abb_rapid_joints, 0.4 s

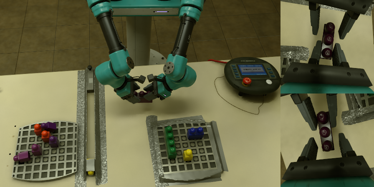R joints -10 64 62 18 53 -91, 770 -33 89, 0 57 -82, 100 0 0, 57. L joints -7 65 59 34 57 -102, 769 23 93, 0 -75 -66, -100 0 0, 31. Camera 1503 -39 1168, -56 2 -83, 2 100 1
T_ROB_R: MoveAbsJ [-9.9,63.7,61.8,18.2,53.5,-90.8], vmax, fine, tool0;
T_ROB_R: g_MoveTo 56.8;
T_ROB_L: MoveAbsJ [-6.9,64.7,59.5,34.2,57.1,-102.3], vmax, fine, tool0;
T_ROB_L: g_MoveTo 30.6;

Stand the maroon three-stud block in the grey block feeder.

T_ROB_R: MoveAbsJ [-10.2,64.1,61.5,18.3,53.3,-90.5], vmax, fine, tool0;
T_ROB_L: g_MoveTo 0.0;
